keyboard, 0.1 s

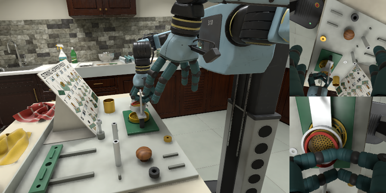R -14 271 673, 0 100 0, 98 0 22, 0, tips 18 -6 109, 19 5 108, -19 6 109, -19 -7 109. L 63 127 404, -15 97 22, -83 0 -56, 112, tips 18 66 131, 19 -66 131, -19 -66 131, -19 66 131. Base. Camera 377, -1 34 94, 100 4 0

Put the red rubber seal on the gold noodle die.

R> f2
